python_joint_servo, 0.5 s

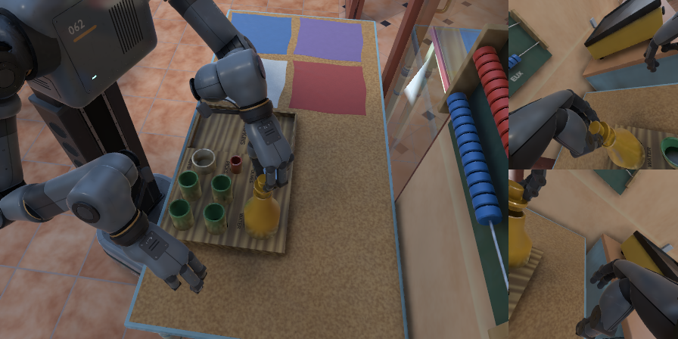R joints -5 28 -5 135 16 -89 24, 474 -287 167, 1 1 -100, 100 -6 1, 71, tips 17 3 124, 27 90 124, 6 91 125, -13 40 67. L joints 38 15 -43 112 20 -92 37, 534 -57 223, 0 -2 -100, -90 44 -1, 14, tips 17 -30 123, 25 -64 125, 6 -57 123, -14 -43 57. Torso joints 699. Base. Camera 719 -433 836, -29 51 -81, 87 49 0
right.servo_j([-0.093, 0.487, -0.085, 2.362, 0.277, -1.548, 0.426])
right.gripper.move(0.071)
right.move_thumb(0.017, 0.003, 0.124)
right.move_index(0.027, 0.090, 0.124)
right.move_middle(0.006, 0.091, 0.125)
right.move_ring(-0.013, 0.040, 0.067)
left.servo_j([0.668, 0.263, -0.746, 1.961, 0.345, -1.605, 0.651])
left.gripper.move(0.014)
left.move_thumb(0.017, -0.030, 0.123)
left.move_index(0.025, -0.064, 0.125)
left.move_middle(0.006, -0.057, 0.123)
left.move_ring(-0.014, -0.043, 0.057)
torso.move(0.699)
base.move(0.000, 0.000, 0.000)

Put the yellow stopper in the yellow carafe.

right.servo_j([-0.093, 0.487, -0.085, 2.363, 0.277, -1.548, 0.427])
left.servo_j([0.621, 0.279, -0.761, 1.978, 0.314, -1.547, 0.653])
left.gripper.move(0.000)
left.move_thumb(0.020, -0.048, 0.117)
left.move_index(0.024, -0.052, 0.121)
left.move_middle(0.006, -0.052, 0.121)
left.move_ring(-0.013, -0.042, 0.057)
